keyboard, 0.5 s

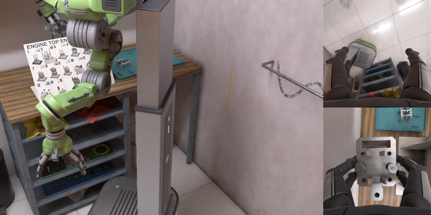R -573 719 1950, 34 91 25, 58 0 -81, 75, tips 18 -47 146, 18 44 146, -18 44 146, -18 -47 147. L -324 857 919, 0 100 0, -99 0 -13, 126, tips 18 74 147, 18 -74 147, -18 -74 147, -18 74 147. Base. Camera 1782, 1 54 84, 100 -2 0

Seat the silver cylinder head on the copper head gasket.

R> d2 f10 w1 x15
